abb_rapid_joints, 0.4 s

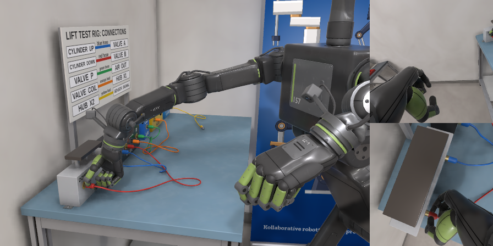R joints 77 12 -85 47 -116 71 -6, 699 -119 42, 67 36 -65, -36 -61 -70, 2, tips 17 34 106, 18 58 108, 6 45 63, -10 43 56, -22 42 51. L joints 64 93 -59 125 76 -50 42, 436 345 201, 13 -21 -97, -99 0 -14, 12, tips 17 -28 106, 17 -66 108, 7 -44 74, -10 -40 66, -21 -39 60. Torso joints 449. Base. Camera 704 770 487, -29 -91 -29, -95 31 0
T_ROB_R: MoveAbsJ [77.3,12.3,-85.4,47.3,-115.5,70.9,-5.5], vmax, fine, tool0;
T_ROB_R: g_MoveTo 2.5;
T_ROB_R: Set_thumb [17.3,34.3,105.9];
T_ROB_R: Set_index [18.5,58.3,107.9];
T_ROB_R: Set_middle [6.5,45.2,62.7];
T_ROB_R: Set_ring [-10.0,42.9,56.3];
T_ROB_R: Set_little [-22.1,42.1,51.0];
T_ROB_L: MoveAbsJ [64.0,92.7,-59.1,124.6,75.6,-50.2,41.8], vmax, fine, tool0;
T_ROB_L: g_MoveTo 11.6;
T_ROB_L: Set_thumb [16.9,-28.3,106.4];
T_ROB_L: Set_index [17.5,-65.9,107.7];
T_ROB_L: Set_middle [6.5,-43.7,73.7];
T_ROB_L: Set_ring [-9.9,-40.0,65.8];
T_ROB_L: Set_little [-21.4,-39.2,59.5];
Set_torso [448.7];
Set_base [0.0,0.0,0.0];

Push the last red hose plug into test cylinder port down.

T_ROB_R: MoveAbsJ [77.3,12.3,-85.4,47.5,-115.5,71.0,-5.4], vmax, fine, tool0;
T_ROB_R: g_MoveTo 14.0;
T_ROB_R: Set_thumb [17.2,26.5,107.0];
T_ROB_R: Set_index [17.3,66.4,107.3];
T_ROB_R: Set_middle [6.5,43.5,70.0];
T_ROB_R: Set_ring [-10.0,41.4,59.3];
T_ROB_R: Set_little [-21.7,40.5,55.1];
T_ROB_L: MoveAbsJ [64.0,92.8,-59.1,124.6,75.6,-50.1,41.8], vmax, fine, tool0;
T_ROB_L: Set_thumb [16.8,-27.5,106.2];
T_ROB_L: Set_index [17.0,-66.1,107.7];
T_ROB_L: Set_middle [6.5,-44.1,72.9];
T_ROB_L: Set_ring [-10.0,-39.9,65.8];
T_ROB_L: Set_little [-20.8,-39.3,59.1];
Set_base [-0.2,0.1,0.0];
